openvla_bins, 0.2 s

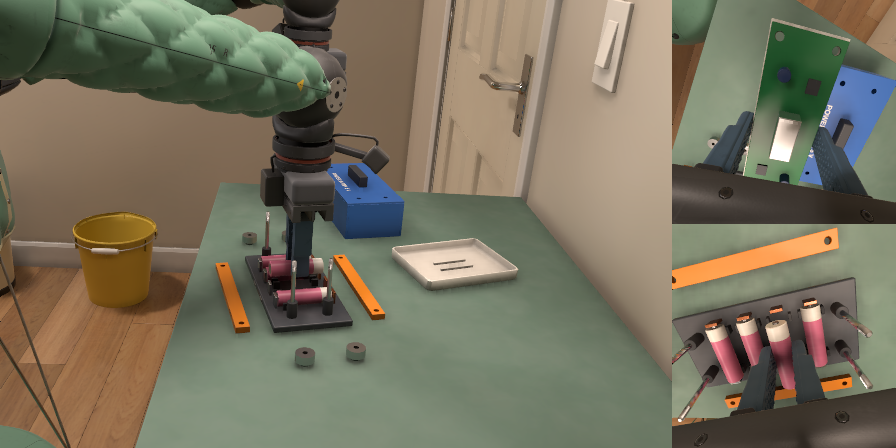R -46 45 857, -7 92 38, 28 38 -88, 17. L -51 -145 1103, -7 93 37, 95 -5 30, 57. Camera 416, 7 -92 -38

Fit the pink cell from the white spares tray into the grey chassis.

128 129 128 128 128 128 0 128 128 128 128 128 128 127
